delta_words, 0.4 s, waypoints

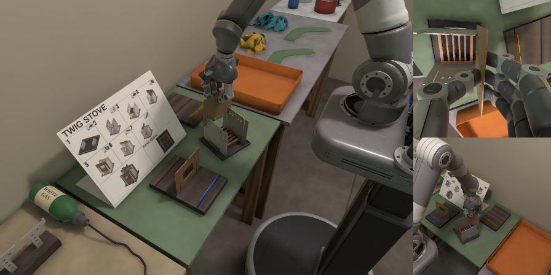R 40 613 882, -10 99 12, -61 -16 78, 0, tips 0 -12 175, 30 8 177, 0 8 178, -30 8 177. Base. Camera 810, 0 68 73, 100 1 0

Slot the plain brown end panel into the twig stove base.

R down 47 away 1 tipaway 0 open 1t500519490i500490496m500488495r500490496 B500500500
